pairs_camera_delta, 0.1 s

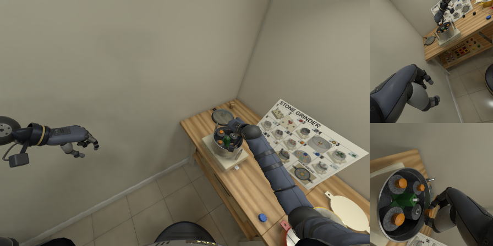R 284 47 778, 44 31 84, -58 -62 53, 8, tips 16 30 124, 16 61 125, 7 45 63, -10 43 56, -22 42 51. L -360 105 516, 1 66 75, -77 49 -42, 19, tips 15 -23 124, 15 -71 125, 6 -43 74, -10 -41 66, -21 -39 60. Base. Head 0 49. Camera 789, 0 -66 -75

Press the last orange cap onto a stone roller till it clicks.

R: position x=+0 y=+0 z=+0 rotation rx=+0.0 ry=-0.1 rz=+0.0 grip=-8 thumb thumb_x=+0 thumb_y=+9 thumb_z=-2 index index_x=+1 index_y=-8 index_z=-3 middle middle_x=+0 middle_y=+0 middle_z=+0 ring ring_x=+0 ring_y=+0 ring_z=+0 little little_x=+0 little_y=+0 little_z=+0 | L: position x=+0 y=+0 z=+0 grip=-1 thumb thumb_x=+0 thumb_y=+0 thumb_z=+0 index index_x=+0 index_y=+0 index_z=+0 middle middle_x=+0 middle_y=+0 middle_z=+0 ring ring_x=+0 ring_y=+0 ring_z=+0 little little_x=+0 little_y=+0 little_z=+0 | base forward=+0 left=+0 turn_left=+0.0 | head pan=-0.1 tilt=-0.1
